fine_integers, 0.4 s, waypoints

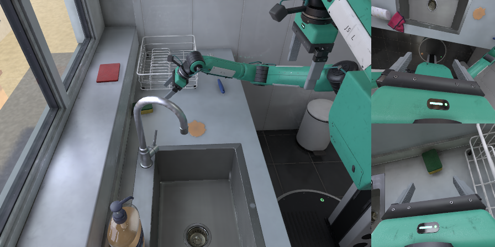R 776 -445 916, 67 -1 -74, -1 -100 0, 102. L 420 61 1347, 0 0 -100, 0 -100 0, 110. Camera 702 608 1708, -1 -72 -69, -100 3 -2
77648,-44519,91586,29299,-157,11268,10239,42022,6059,134662,-31395,-15,20,11000

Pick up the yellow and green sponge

84311,-44423,88396,29152,-28,11630,10039,41991,6069,134631,-31410,-13,12,11000
